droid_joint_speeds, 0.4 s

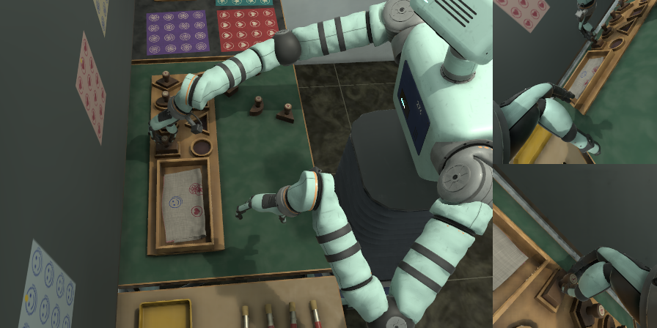R joints 73 24 -43 56 56 -79 64, 708 -106 73, 0 1 -100, 100 -2 0, 15, tips 13 23 104, 18 51 106, 3 50 105. L joints 45 52 -28 129 80 -110 81, 473 174 137, 0 0 -100, -97 26 0, 81, tips 13 10 103, 18 -89 104, 3 -90 106. Torso joints 205. Base. Camera 581 623 1095, -7 -53 -85, -100 9 3

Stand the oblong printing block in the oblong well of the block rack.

[-0.01, -0.01, -0.01, -0.02, -0.03, 0.04, -0.01, 0.99, 0.000, 0.000, 0.000, 0.000, 0.000, 0.000, 0.000, 0.000, 0.000, 0.00, 0.00, 0.00, 0.00, 0.00, 0.00, 0.00, 0.00, 0.000, 0.000, 0.000, 0.000, 0.000, 0.000, 0.000, 0.000, 0.000, 0.000, 0.000, 0.000, 0.000]
